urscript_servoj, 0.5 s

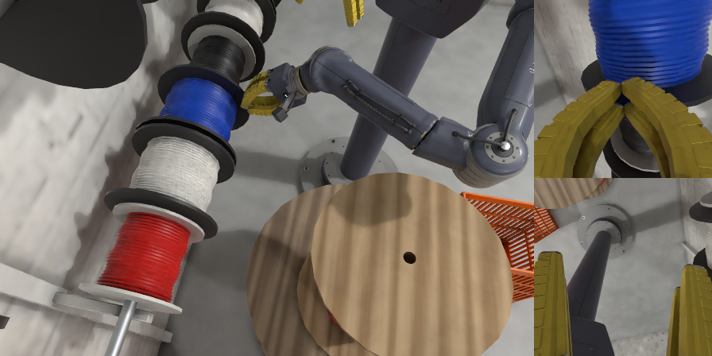R joints 94 28 -65 135 -117 134 -125, 351 -101 1187, 0 0 -100, 12 -99 0, 110. L joints 74 20 -84 110 -150 61 -67, 591 -139 1037, 41 -66 -63, 33 -53 78, 0. Camera 989 298 1719, -35 -33 -88, -68 73 0
servoj([1.6433, 0.4800, -1.1277, 2.3600, -2.0480, 2.3470, -2.1808]) # right
rq_move(0) # right
servoj([1.2981, 0.3498, -1.4673, 1.9133, -2.6096, 1.0605, -1.1761]) # left
rq_move(255) # left

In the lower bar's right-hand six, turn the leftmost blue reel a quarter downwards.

servoj([1.6434, 0.4818, -1.1287, 2.3594, -2.0480, 2.3469, -2.1828]) # right
servoj([1.1810, 0.3611, -1.4937, 1.8780, -2.7043, 0.9779, -1.1660]) # left
rq_move(254) # left
